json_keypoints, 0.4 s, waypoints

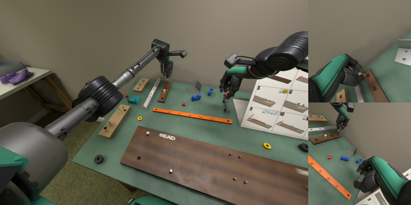R 563 -131 141, 0 0 -100, 97 25 0, 28, tips 15 25 125, 21 69 126, 4 69 125, -12 70 122, -28 71 109. L 748 145 78, 0 1 -100, -100 6 0, 4, tips 15 -38 124, 21 -56 125, 4 -57 125, -12 -52 121, -28 -54 109. Base. Head 18 36. Camera 145 26 434, 68 25 -69, 31 -95 -4
{"right": {"points": [563.1, -131.4, 261.4, 540.0, -137.2, 141.3, 586.7, -125.1, 141.5], "thumb": [15.0, 25.3, 124.7], "index": [21.3, 68.6, 125.5], "middle": [4.2, 68.6, 125.3], "ring": [-12.3, 69.6, 121.6], "little": [-27.6, 71.4, 109.4]}, "left": {"points": [748.8, 144.0, 198.2, 736.4, 145.8, 78.3, 760.6, 144.2, 78.2], "thumb": [15.3, -37.5, 124.1], "index": [21.4, -56.1, 124.9], "middle": [4.1, -57.4, 125.2], "ring": [-12.3, -52.1, 121.3], "little": [-27.8, -54.2, 109.4]}, "base": [0.0, 0.0, 0.000], "head": [0.314, 0.628]}

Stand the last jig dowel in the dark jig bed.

{"right": {"points": [585.9, -71.3, 251.4, 562.9, -77.3, 131.4, 609.3, -65.3, 131.4], "thumb": [15.0, 25.9, 124.8], "index": [21.3, 68.4, 125.5], "middle": [4.1, 68.6, 125.3], "ring": [-12.3, 69.7, 121.5], "little": [-27.5, 71.7, 109.4]}, "left": {"points": [720.5, 199.3, 228.2, 710.6, 199.6, 108.2, 730.6, 198.5, 108.3], "thumb": [15.3, -42.6, 123.1], "index": [20.4, -54.1, 124.9], "middle": [4.2, -54.0, 123.9], "ring": [-12.3, -52.0, 121.3], "little": [-27.7, -54.2, 109.4]}, "base": [0.4, 0.2, 0.000]}
